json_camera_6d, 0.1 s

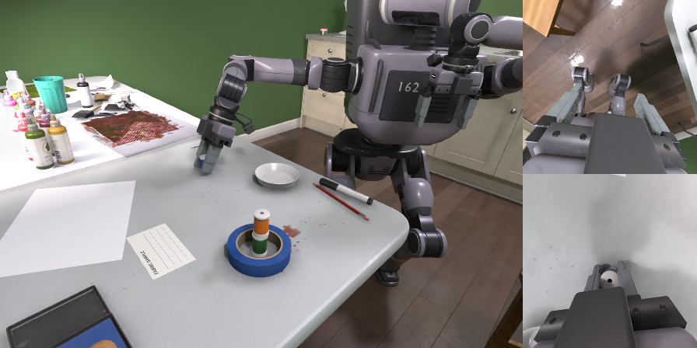R -151 -21 815, -37 91 18, -62 -39 68, 28. L 438 -127 766, -4 88 48, -100 -5 1, 94. Camera 391, 4 -88 -48
{"right": {"position": [-0.151, -0.021, 0.815], "rotation": [-0.692, -0.141, -0.708, -0.618, -0.391, 0.682], "gripper": 0.028}, "left": {"position": [0.438, -0.127, 0.766], "rotation": [-0.032, 0.474, -0.880, -0.999, -0.047, 0.011], "gripper": 0.094}}

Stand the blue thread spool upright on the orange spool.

{"right": {"position": [-0.151, -0.021, 0.815], "rotation": [-0.693, -0.141, -0.707, -0.617, -0.391, 0.683], "gripper": 0.019}, "left": {"position": [0.438, -0.127, 0.766], "rotation": [-0.032, 0.474, -0.880, -0.999, -0.047, 0.011], "gripper": 0.094}}
